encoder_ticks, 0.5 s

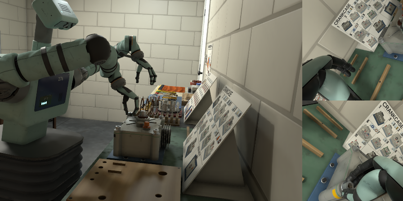R joints 126 7 -84 96 112 -109 156, 366 173 979, 0 0 -100, 100 -8 0, 12, tips 12 27 104, 17 52 105, 3 51 105. L joints -32 93 71 129 125 -90 54, 365 361 1093, 1 0 -100, -98 19 -1, 66, tips 13 0 105, 20 -79 106, 5 -78 105. Torso joints 201. Camera 741 -872 1241, -26 95 -18, 96 28 6
3480,2125,1087,3137,3321,802,3827,12,12,27,104,17,52,105,3,51,105,1687,3110,2860,3516,3473,1023,2659,66,13,0,105,20,-79,106,5,-78,105,201

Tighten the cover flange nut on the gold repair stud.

3294,2215,1203,3259,3080,910,3390,23,12,20,104,17,59,105,3,59,106,1688,3111,2863,3516,3475,1020,2662,66,13,0,105,20,-79,106,6,-79,105,200
